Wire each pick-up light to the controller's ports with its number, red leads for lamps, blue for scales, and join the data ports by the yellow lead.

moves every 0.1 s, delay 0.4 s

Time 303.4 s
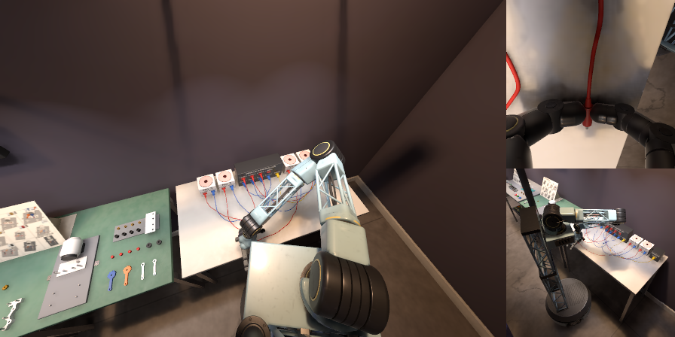C553 R490771313485598492533497406003t500483655i530626655m500509658r470626655e585646375 E506553

hold
R502492502499503500500
R505479507498506500500e514482499
R511469522496513499500e531470496
R519466538493520498500e544460491
R526470552491525498500e554457485
R530475558490526499500e556460480
R531480561490527500500
R531483563491527501500e552476474
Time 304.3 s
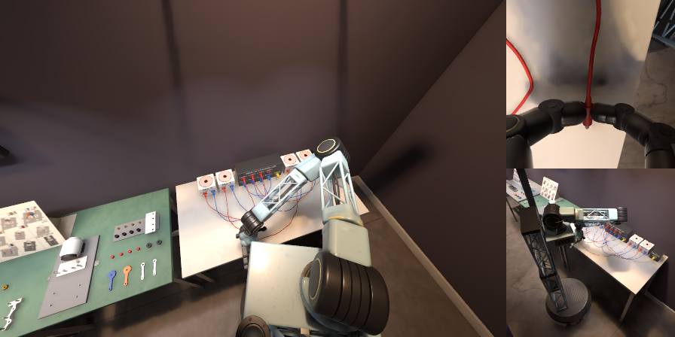C553 R493763319485598490521493402003t500483656i530626655m500509659r470626655e596636373 E506553

R532485564491527502500e549486472
R532487563491527503500e547495471
R532488563491527503500e540501473
R530489563492527504500
R530490565492527505500e533514476
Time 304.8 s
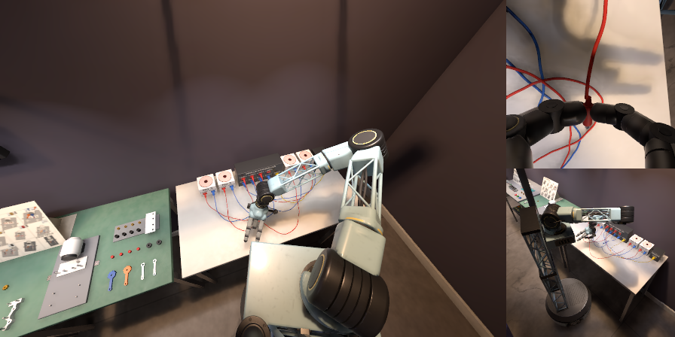C553 R508751348479596482475477406003t500483656i530626655m500509659r470626655e622621362 E506553

R530492565493527506500e530518476
R529494565494527507500e525523478
R527497565495526507500e518522483
R523505563495525507500e511529488
R517511558496524507500e504529494
